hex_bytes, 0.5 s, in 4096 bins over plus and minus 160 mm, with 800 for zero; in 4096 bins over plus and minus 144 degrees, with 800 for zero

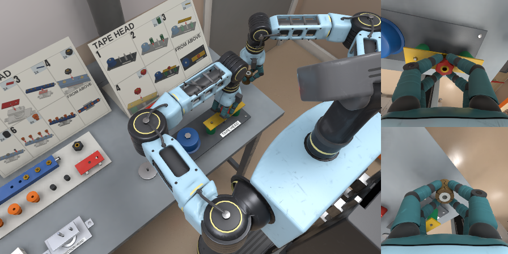R 209 865 725, 0 100 0, 100 0 -4, 10, tips 19 -12 131, 19 14 131, -19 13 131, -19 -12 131. L 116 863 566, 0 100 0, 66 0 75, 5, tips 19 10 129, 19 -11 130, -19 -10 129, -19 11 130. Base. Camera 1816, 0 87 50, 100 0 0

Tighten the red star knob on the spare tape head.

800800800800800800FFF8008008008008008008008008008008008007FA8088028027FE761C9F7F68DD8408006BF8688006D386780093C868800800800
